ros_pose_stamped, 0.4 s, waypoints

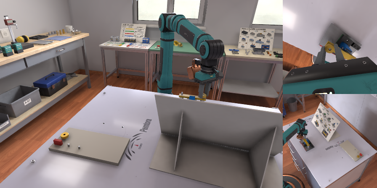R 502 271 90, 0 0 -100, 73 -68 0, 28. Base. Camera 1367 232 520, -84 -28 -47, -31 95 0
pose: {position: {x: 0.5016, y: 0.2707, z: 0.0899}, orientation: {x: -0.916, y: -0.401, z: 0.000, w: 0.000}}
gripper: {position: 0.0284}
base: {forward: 0.0000, left: 0.0000, turn_left: 0.000}

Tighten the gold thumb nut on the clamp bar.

pose: {position: {x: 0.5018, y: 0.2707, z: 0.0898}, orientation: {x: -0.932, y: -0.362, z: 0.001, w: 0.000}}
gripper: {position: 0.0188}
